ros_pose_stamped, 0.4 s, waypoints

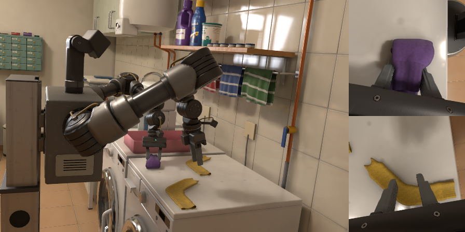R 500 -116 982, 26 0 -97, 2 -100 0, 36. L 428 199 866, -8 -30 -95, -97 24 0, 40. Base. Camera -50 -1242 1375, 36 92 -18, 93 -35 8
right_pose: {position: {x: 0.4997, y: -0.1157, z: 0.9817}, orientation: {x: 0.991, y: 0.010, z: 0.131, w: 0.000}}
right_gripper: {position: 0.0357}
left_pose: {position: {x: 0.4282, y: 0.1986, z: 0.8661}, orientation: {x: 0.608, y: -0.779, z: 0.095, w: 0.123}}
left_gripper: {position: 0.0399}
base: {forward: 0.0000, left: 0.0000, turn_left: 0.000}

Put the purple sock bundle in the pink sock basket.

right_pose: {position: {x: 0.4997, y: -0.1157, z: 0.9817}, orientation: {x: 0.991, y: 0.009, z: 0.130, w: -0.003}}
left_pose: {position: {x: 0.4274, y: 0.1987, z: 0.8663}, orientation: {x: 0.611, y: -0.776, z: 0.096, w: 0.122}}
left_gripper: {position: 0.0299}
base: {forward: 0.0002, left: 0.0000, turn_left: -0.001}
